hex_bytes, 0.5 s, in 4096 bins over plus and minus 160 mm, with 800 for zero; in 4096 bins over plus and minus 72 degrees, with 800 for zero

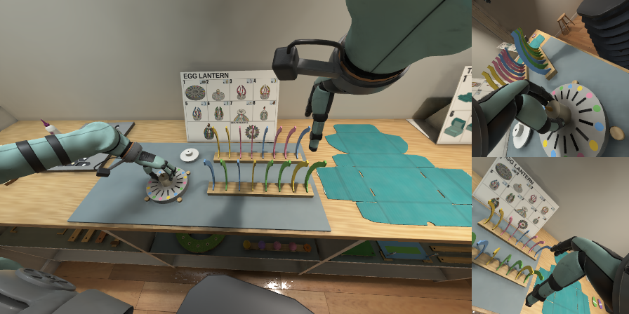R 129 171 230, 0 100 0, 27 0 96, 81, tips 13 -10 103, 18 89 104, 3 89 105. L -264 435 320, 2 100 0, -100 2 -7, 29, tips 13 -18 104, 17 -60 106, 3 -59 105. Base. Head 16 39. Camera 496, -3 73 69, 100 4 0

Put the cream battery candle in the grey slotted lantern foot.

8008008008008008000008008008008008008008008008007FF804884800800800D0D800800800800800800800800800800800800800800
